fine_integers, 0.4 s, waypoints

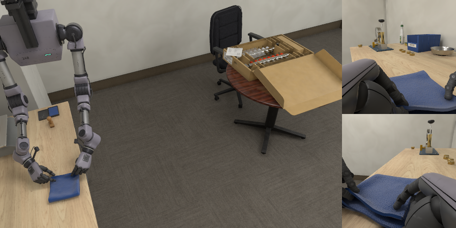R 534 -51 21, 7 64 -76, 98 8 16, 25, tips 15 19 124, 23 73 125, 5 44 74, -11 40 66, -27 38 60. L 558 68 39, 17 -63 -76, -96 5 -26, 0, tips 14 -37 125, 21 -49 125, 5 -45 62, -12 -43 56, -28 -40 50. Base. Camera 1688 396 1322, -74 17 -65, 25 97 -4
53421,-5085,2120,-17329,-19805,-7935,2492,1502,1872,12447,2286,7338,12540,500,4389,7419,-1131,4009,6575,-2706,3770,5958,55762,6797,3937,17633,-20405,8950,0,1363,-3660,12550,2056,-4907,12509,500,-4494,6246,-1180,-4315,5580,-2774,-4009,5048,0,0,0

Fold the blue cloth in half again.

53392,-5152,1860,-17339,-19806,-7921,2483,1534,1835,12387,2295,7340,12542,500,4390,7430,-1135,4008,6585,-2731,3738,5918,55739,6799,3930,17629,-20405,8948,0,1670,-5467,11949,1965,-3612,11955,500,-4472,6307,-1172,-4324,5582,-2732,-3933,5116,-1,0,0
